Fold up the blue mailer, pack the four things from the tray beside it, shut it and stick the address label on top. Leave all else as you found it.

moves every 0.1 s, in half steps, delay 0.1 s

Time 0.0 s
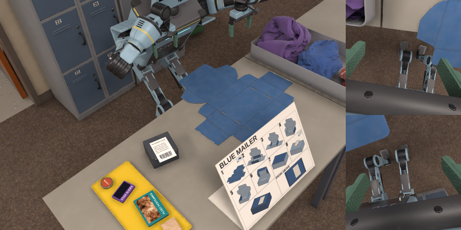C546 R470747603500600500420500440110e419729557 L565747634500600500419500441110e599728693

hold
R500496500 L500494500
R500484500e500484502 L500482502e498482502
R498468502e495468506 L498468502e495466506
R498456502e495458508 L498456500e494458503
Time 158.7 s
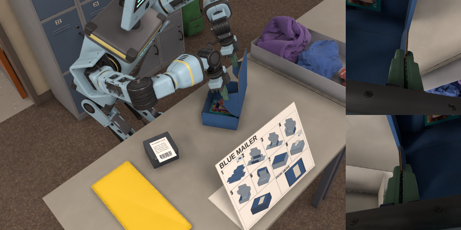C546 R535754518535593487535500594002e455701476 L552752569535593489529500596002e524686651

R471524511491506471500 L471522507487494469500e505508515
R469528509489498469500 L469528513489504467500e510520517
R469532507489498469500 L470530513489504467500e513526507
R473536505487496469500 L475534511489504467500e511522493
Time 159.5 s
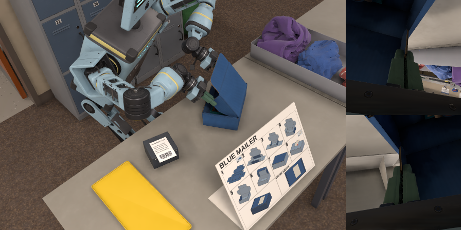C546 R524766522575560474536496593002e449708470 L541764572577560476528503596002e526691647

R496512500
hold
hold
L502504500500498502514
L500500500502498502500
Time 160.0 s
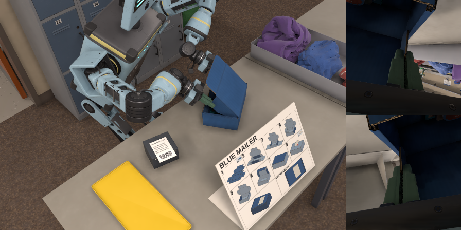C546 R523768522579555473535496594002e450711469 L540766573579555475528504596002e527694644

L485486507505502507500
L466470515507504511500
L464472520509504515500
L477484524510504517503
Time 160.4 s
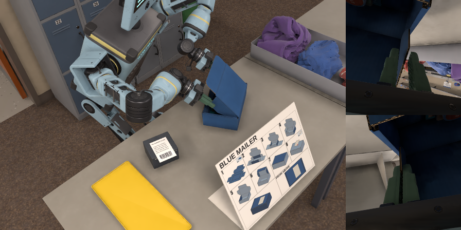C546 R523768522579555473535496594002e450711469 L536763574577559476529502596016e526691646

L499494544512504521500e500502574
L517498566511502527504e501518611
L523500571504502537500e489520628
L518496556496502542504e483530623
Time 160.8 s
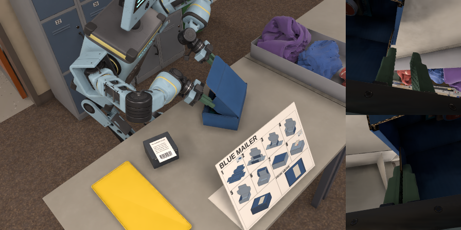C546 R523768522579555473535496594002e450711469 L535761584565573479531499595023e526691662

L509494531483500545500
L503492510473496545504
L500490500467494547500
L499488494465494547504
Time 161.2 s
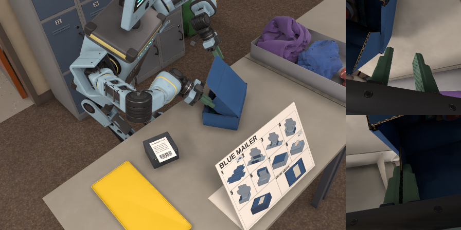C546 R523768522579555473535496594002e450711469 L537759592538587469528521594031e522698685

L497488492465496547500
L497486490465496545503
L497484490465494547500
L497484490465494547504
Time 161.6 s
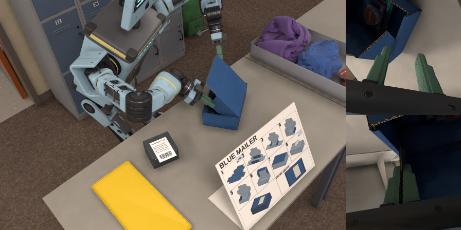C546 R523768522579555473535496594002e450711469 L537756591509584447512552584038e518708696

L499482490463494544500
L499480490463494544504
L499480490465494547500
L499480488465494547504
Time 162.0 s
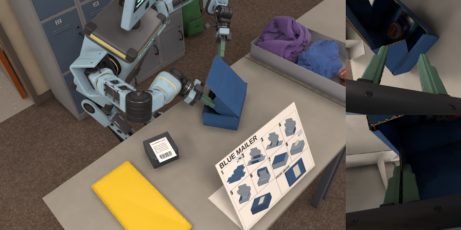C546 R523768522579555473535496594002e450711469 L536753589488568428489572569046e516717701

L501478488463494546500e495534510
L501476490463494546503
L501476488463494546500
L500476482465494545500
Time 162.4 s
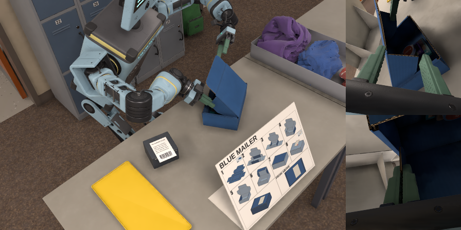C546 R523768522579555473535496594002e450711469 L537747586471534410456578544053e515725703

L495478467470496539500
L489482453475496532487
L484490440484498518500
L480498440495500506460
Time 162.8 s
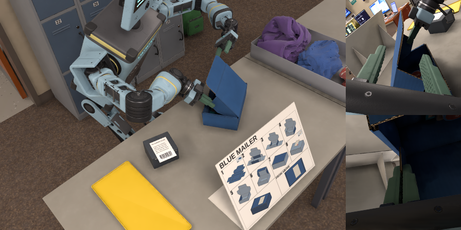C546 R523768522579555473535496594002e450711469 L536743579469503405432570524048e517734700

L488500463500500502460
L495500487
hold
hold
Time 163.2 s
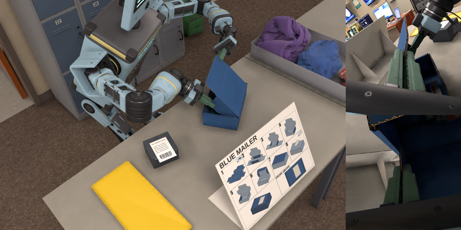C546 R523768522579555473535496594002e450711469 L533742571469500405430568522003e520736694

hold
R508504497500500502515 L500500500500500500500
R509500495500498504514
R490486501499494510500
R465470508501494514500
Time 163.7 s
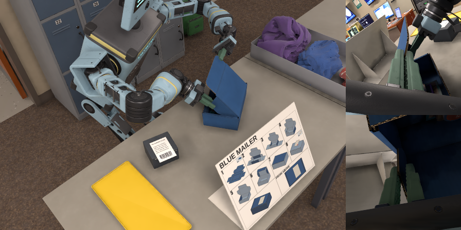C546 R523768522579556474534496594016e450711469 L533742571470500405430568522002e520736694

R459472506502494516500
R466482495502496518503
R473492465503498524500e452474477
R474500437505496531505e431482467
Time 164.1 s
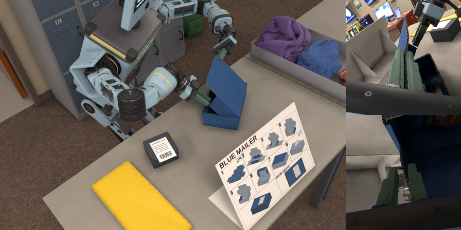C546 R516762522572565477530499595017e444706467 L533742571470500405430568522002e520736694

R474500423507496531500e421492464
R479498427509496533496e434492473 L498502500500500498500
R517492452508490539500e488482501 L494506501499500494500
R559486478507482545492 L492510503497500490500
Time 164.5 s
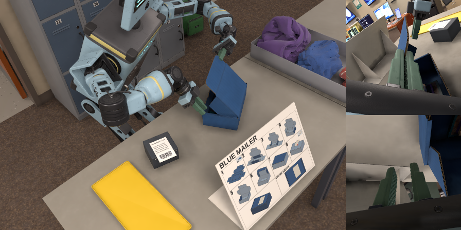C546 R511762507555581482528502596021e429703460 L533742571470500405431569522002e520736694

R575486496507480545500 L494512503495502487500
R568486499508480541500 L494512503495502487500
R564488499508480539496 L492512503497500490500
R569498513511478531500 L492512503497500488500
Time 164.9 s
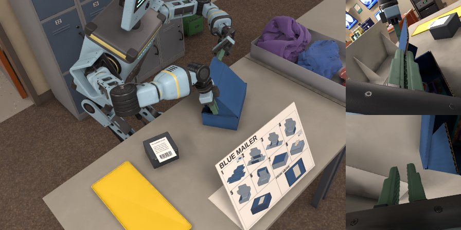C546 R525759504527596493513504599013e443699468 L531744571469500405437575520002e519738695

R579510534514476524500 L490514503495500485500
R581520553515474512500 L490516503495500485500
R578528564518476504492 L492516503495500485500
R571538568518476500500 L492514503495500485500
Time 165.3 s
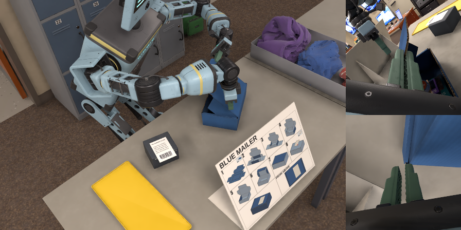C546 R541761511509599506495495600008e462705483 L529747572469500405445582518002e518740696

R563544567516478498500 L494512503495500485500
R533552550512484497500 L496510502495500485500
R497556528 L498508502496500483500
R487542511500498498500 L496510502491500471500
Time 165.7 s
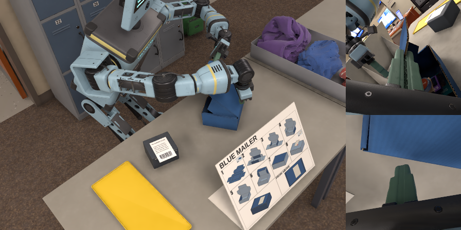C546 R553770526505598520479482596000e474715497 L527749573469500405454588515002e517742697

L494516501485498454500
R500502500 L494520501483498446500e494516499
L496522500482500444500
R498502500 L498524500481500446500
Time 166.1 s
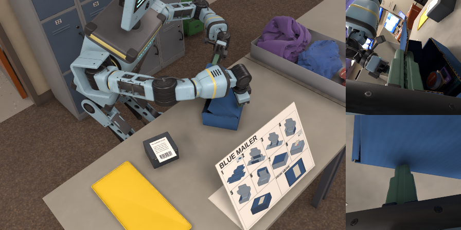C546 R551775528506598520478482596000e473717495 L526753573469500405482598506002e516746698

L500524500481500446500
L502524498482500444500
R500502500 L504524498482498444500
L504526496483498446500
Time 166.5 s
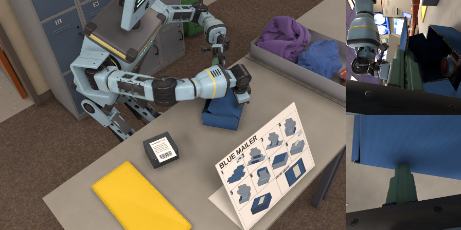C546 R551776527506598520478482596000e473717495 L526758573469500405524597492002e514752697

R498502500 L506524497483498446500
L508524497481500446500
L511522495481500446500e495522489
R500504500 L513522495483498446500
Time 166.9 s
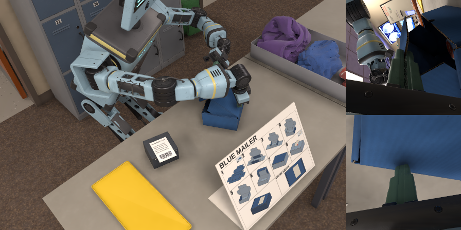C546 R551776527506598520478482596000e473717494 L527763573469500405561577480002e512759695

L513520495483498446500
L515520493481498446500
R500504502 L515518493481500448500
R498504502 L509518495488498461500
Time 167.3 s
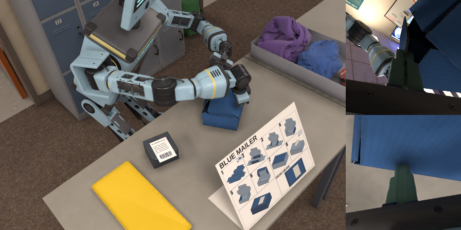C546 R551776527506598520478482596000e473718494 L530768572469500405586543472002e510764693

R498506502 L502518498493498475500
R496506504 L498518500494498481500
R496506504 L498518498494498483500
L498512498
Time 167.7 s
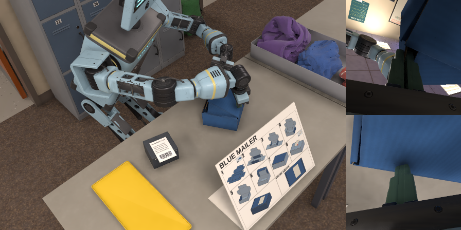C546 R550776527506598520478482596000e473718494 L530772572469500405593521470002e508768691

L500504498498500496500
hold
hold
R498506502 L496496500503498510500
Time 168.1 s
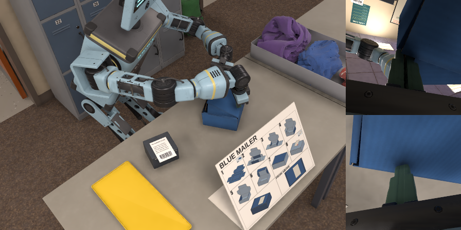C546 R550777528506598520478482596000e472718494 L530774572469500405594516469002e508769691

L492496499508498521500
R498508502 L492496501508500523500
R498510502 L492498501508500523514
L494500501505500515509
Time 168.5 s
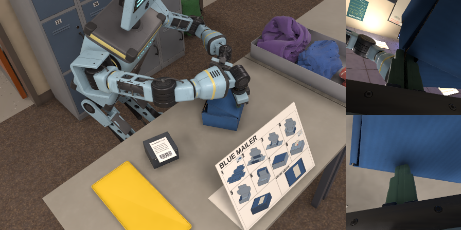C546 R550777528507598520478482596000e472718493 L529773572469500405592526470002e508768692

hold
hold
L502500502
L508498517
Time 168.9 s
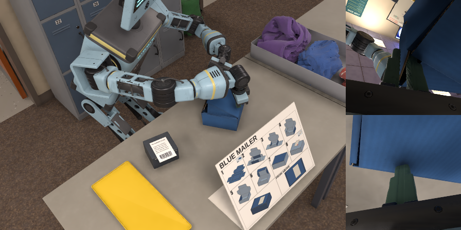C546 R550777528507598520478482596000e472718493 L528773573469500405589535471011e508768692

L512498535
L516498544502500502500
L514500544502500502505
R498514502 L514498540500500502500
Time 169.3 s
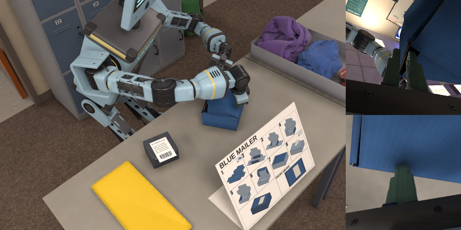C546 R550777528506598520478482596000e472718493 L530773579469500405589536471011e506766697

R496518504 L514498536500500502500e494482521
R496522504 L513494533501500506500
R494526503 L512492535503500510500
R494530503 L512492535505500513500
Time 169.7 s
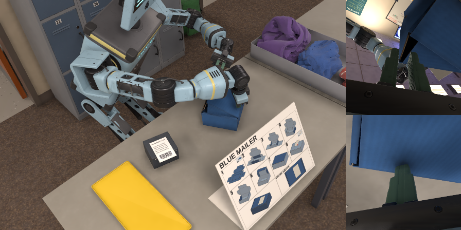C546 R550777528507598520478482596000e472718493 L533772588469500405588538472016e504762702

R494534503 L513488533505500515504
R498532502 L513484531506500517500
R500528502 L511486529506500517500
L506492519503500510500
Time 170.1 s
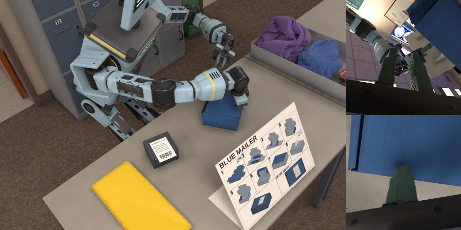C546 R549779528507598520478482596000e472719493 L535769595470500405583549474020e503757706

hold
L502502498
hold
hold
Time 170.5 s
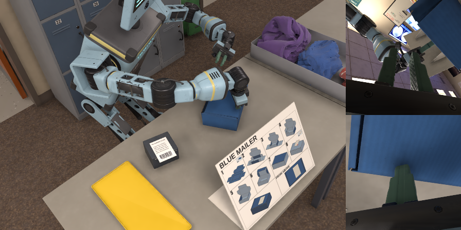C546 R549779528507598520478482596000e472719493 L536768598470500405581553474020e502756708

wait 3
L506502499
hold
hold
L502502498
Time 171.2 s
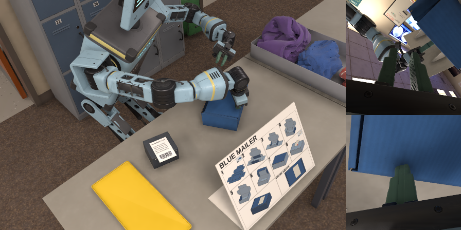C546 R549779528507598520478482596000e472719493 L536768598470500405581553474020e503756707

hold
R500520502 L502498498
R500494502 L502472500
R500470502502500502519 L502450500500500500490
R498466498e494476497 L500460500502500500500
R494480495502502498538 L500482500504500500484
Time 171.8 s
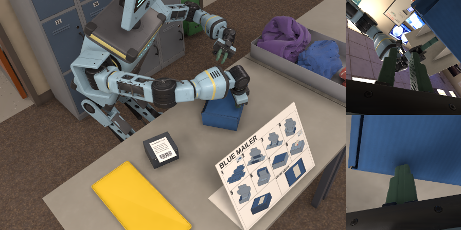C546 R549776528505598520478481596000e472718493 L537763598470500405581553474016e503754708

R493494493 L502494500504500500500
R491492491502502498512 L504492498508500499500
R472478475509504495500 L504482498521498496500
R450462457515506491500 L506470497531496495500
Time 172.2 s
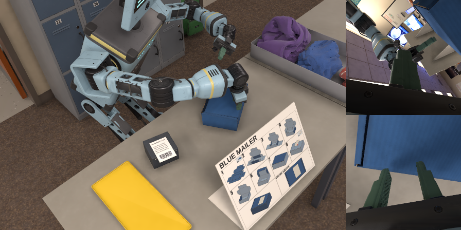C546 R548773527507597522479480596039e470715490 L537760597470504405581554476000e504751709

R436454443519508490500 L508466497535496496500
R432456441519510492500 L508472499537496496500
R432460441521510492500 L512476501537494494500
R432462441521508490500 L512480501535494494500e519460490
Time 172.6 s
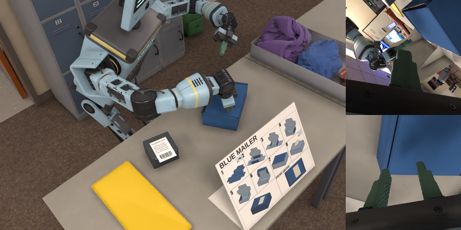C546 R535764515515593533483470594039e453713471 L538753597473529408583555493000e507742709

R430466436521508490500 L510482499535494494500
R428470436523510492500 L510484499537492494500
R428474436523510492500 L512488501537492494500
R428474438523508492500 L512490503535492494500
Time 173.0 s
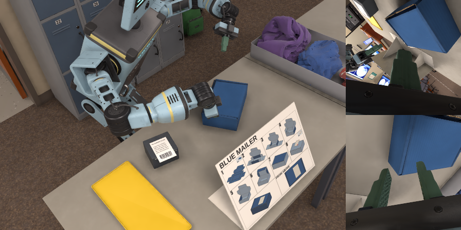C546 R520756501525585546487456589039e430715458 L541749597479554418586550512000e512734706

R428476438523508492500 L512492503533490493500
R428480436523508492500 L512494501533490491500
R426482434523506492500e407512490 L512496503535490492500
R426486434525506495500 L512496503535490492500
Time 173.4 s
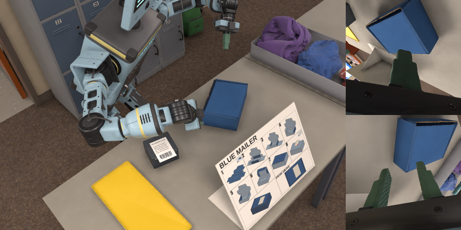C546 R504751487534574558489442580039e408720452 L543747598488574434587540529000e517729700

R426486434525508495500 L512498503533490491500
R426490434523508492500 L512500503533488489500
R426490434525506493500 L512500505533488489500
R426490434525504495500 L512500505533490489500
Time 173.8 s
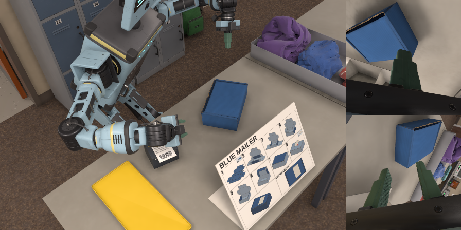C546 R487748472541560568490428569039e389723452 L546746598498589455586525545000e523723692

R426492434525504495500 L514500505533490489500e518468458
R426494434525506495500 L514500505531488487500
R424494434525506495500 L512500505532488485500
R430494438523504494500 L510500503530488487500
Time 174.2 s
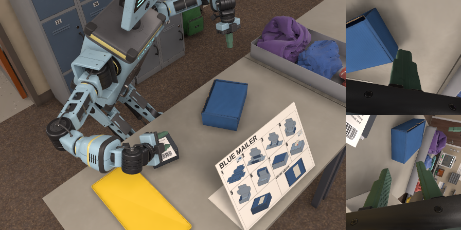C546 R471746457546544577489417554039e378724455 L549746600509597479582504557000e527717683

R458498461515502495500 L508500503519492492500
R487500489
hold
hold
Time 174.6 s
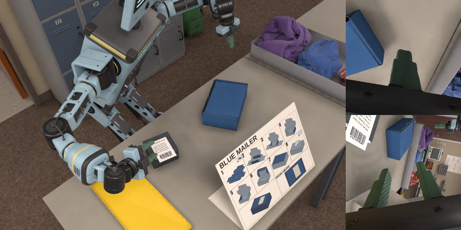C546 R461745448550534580488411545039e375725456 L550746600516598494579491561000e528714677

hold
hold
L498500500
L496500500
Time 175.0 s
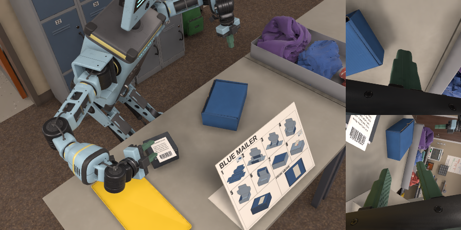C546 R461745449549534580488412545039e375725456 L550746600516598493579491561000e528714677

hold
hold
hold
R504534504508500505500
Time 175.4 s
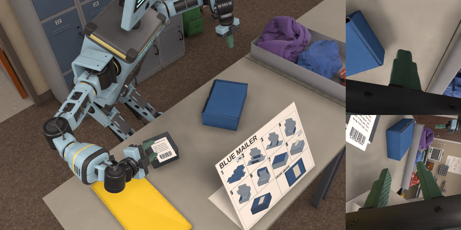C546 R461745449549534580488412545039e375725456 L550746600516598493579491561000e528714677

R507566507517500508500
R507578507519500508500
R505578507519500508500
R507576509519502510500
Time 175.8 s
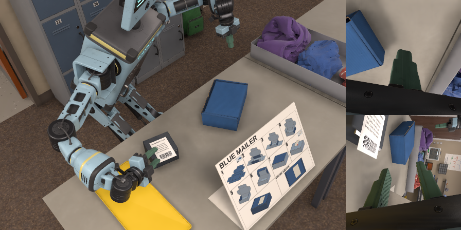C546 R462759450547527584493406534039e378727455 L550746600516598493579491561000e528714677

R509574513517502510496
R514570524514500505500e533514493
R521562534510500503495e526512497
R524542541504500502500
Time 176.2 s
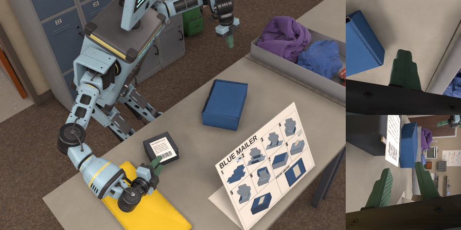C546 R465775455546519587498403523031e385731453 L550746600516598493579491561000e528714677

R522526544502500502497
R518514536
R513508526
R507504515
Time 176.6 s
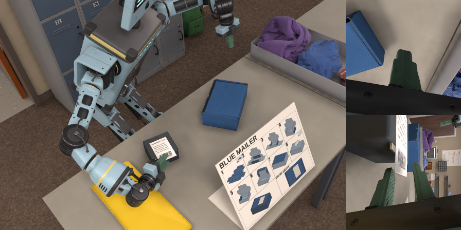C546 R469780463546518587499402521028e387733453 L550746600516598493579491561000e528714677

hold
hold
R500500498500500500472
hold
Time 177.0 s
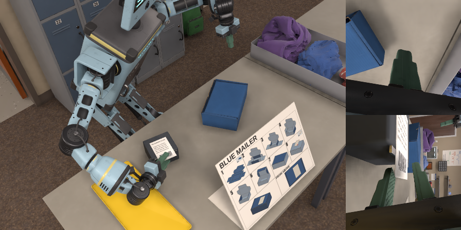C546 R470781464546518587499402521028e387733453 L550746600516598493579491561000e528714677

R500500500
hold
hold
hold
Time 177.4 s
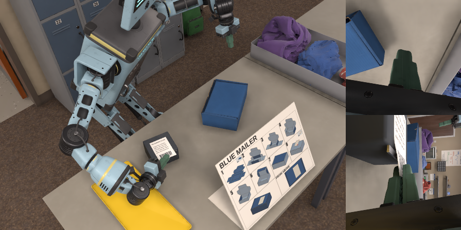C546 R470780464546517587498402520001e387733453 L550746600516598493579491561000e528714677

R503496494
R505484488
R508476483
R506470484
